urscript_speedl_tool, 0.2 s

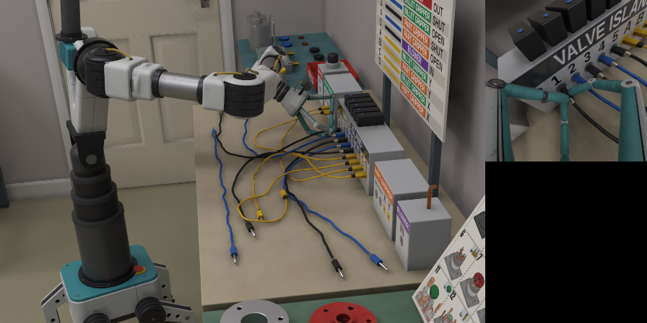R 239 838 1819, 79 56 -25, -61 64 -47, 5, tips 0 -1 155, 12 5 166, -13 3 166. Base. Camera 877, -3 45 89, 100 6 0

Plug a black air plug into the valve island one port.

speedl(in_tool([-0.001, -0.010, 0.011, 0.00, 0.00, 0.00]), a=5)
rq_move(255)
set_thumb([0.000, 0.000, 0.000])
set_index([-0.004, 0.002, -0.005])
set_middle([0.003, -0.003, -0.005])
set_base([0.000, 0.000, 0.00])
